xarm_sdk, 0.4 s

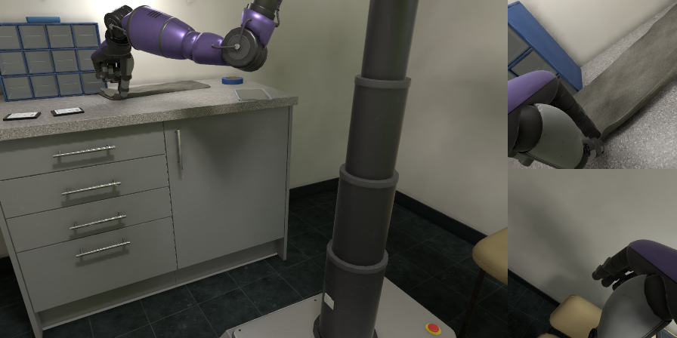R 659 79 1328, 0 0 -100, 100 0 0, 168, tips 26 -18 216, 37 182 218, 7 183 219, -22 184 213, -49 181 180. L -455 929 941, -2 11 -99, 15 -98 -12, 0, tips 27 -79 214, 28 -104 223, 11 -79 110, -18 -75 98, -39 -73 89. Camera -663 -636 1231, 43 82 -39, 89 -46 0
right.set_servo_cartesian([659.4, 79.3, 1328.1, -180.0, 0.0, 90.0])
right.set_gripper_position(850)
right.move_thumb(26.2, -18.5, 216.2)
right.move_index(36.9, 182.4, 218.3)
right.move_middle(6.9, 183.1, 219.3)
right.move_ring(-21.9, 183.8, 212.8)
right.move_little(-49.1, 180.7, 180.0)
left.set_servo_cartesian([-454.9, 928.9, 940.8, -173.4, 0.3, 8.5])
left.set_gripper_position(0)
left.move_thumb(26.7, -78.9, 214.4)
left.move_index(27.6, -104.4, 223.2)
left.move_middle(11.2, -78.6, 109.7)
left.move_ring(-17.9, -75.5, 98.1)
left.move_little(-38.6, -73.1, 89.0)

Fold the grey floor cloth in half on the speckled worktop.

right.set_servo_cartesian([659.4, 79.2, 1328.2, -180.0, 0.0, 90.0])
left.set_servo_cartesian([-455.6, 927.7, 939.3, -174.1, 0.3, 8.6])
left.set_gripper_position(83)
left.move_thumb(26.1, -50.4, 217.8)
left.move_index(26.4, -113.0, 219.0)
left.move_middle(11.3, -76.7, 123.1)
left.move_ring(-17.6, -71.2, 109.7)
left.move_little(-37.4, -69.8, 98.8)
